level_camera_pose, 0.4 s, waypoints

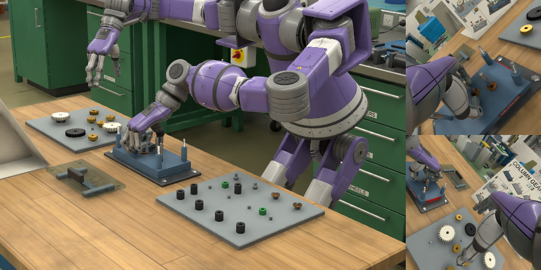R -264 500 1813, -1 100 0, -43 0 -90, 96, tips 15 -12 123, 24 106 124, 6 106 125, -10 41 66. L -143 633 1584, 0 100 0, 91 0 40, 15, tips 17 -26 107, 17 -68 108, 7 -44 74, -10 -40 65. Base. Camera 662, 0 34 94, 100 -1 0
R434625703499600500457500410096t500500500i500500500m500500500r500500500 L464658646500600500591500540015t500500500i500500500m500500500r500500500 B500500500

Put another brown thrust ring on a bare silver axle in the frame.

Rt500501500 L466639645500600500591500540018t500502499i500498500m500500501
